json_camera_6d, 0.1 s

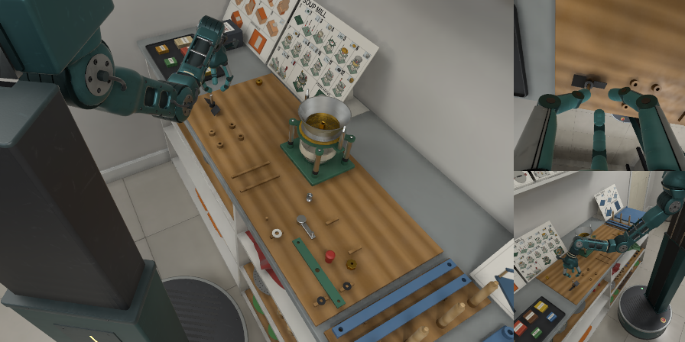R -137 -286 1224, 1 65 76, 18 74 -64, 33, tips 0 -24 153, 21 12 153, -22 13 153. Base. Camera 864, 0 -65 -76
{"arm": {"position": [-0.137, -0.286, 1.224], "rotation": [0.984, -0.139, 0.113, 0.179, 0.744, -0.644], "gripper": 0.033, "thumb": [0.000, -0.024, 0.153], "index": [0.021, 0.012, 0.153], "middle": [-0.022, 0.013, 0.153]}, "base": [0.000, 0.000, 0.000]}

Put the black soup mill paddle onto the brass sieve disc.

{"arm": {"position": [-0.156, -0.292, 1.238], "rotation": [0.975, -0.167, 0.146, 0.222, 0.744, -0.631], "gripper": 0.032, "thumb": [0.000, -0.025, 0.153], "index": [0.022, 0.013, 0.153], "middle": [-0.022, 0.012, 0.153]}, "base": [0.000, 0.000, 0.000]}
